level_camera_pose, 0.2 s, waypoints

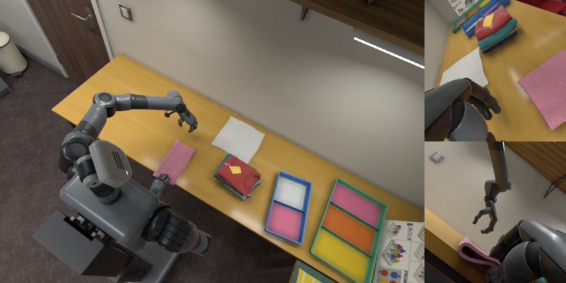R -124 1280 489, 36 62 70, 28 -79 55, 4, tips 17 37 124, 24 58 125, 6 58 125, -13 53 121. L -22 1205 786, -13 99 5, -92 -14 36, 43, tips 17 -17 123, 26 -77 125, 6 -77 124, -15 -77 121. Base. Camera 2115, 10 86 50, 99 -11 0
R469820372536562570528421555004t500500500i500500500m500500500r500500500 L495801447487599505408486536043t500500500i500500500m500500500r500500500 B500500500

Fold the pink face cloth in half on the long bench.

R469820372536562570528421555000t500506499i499492499m500492500r501494500 L495801447486599505408485535043 B500500501
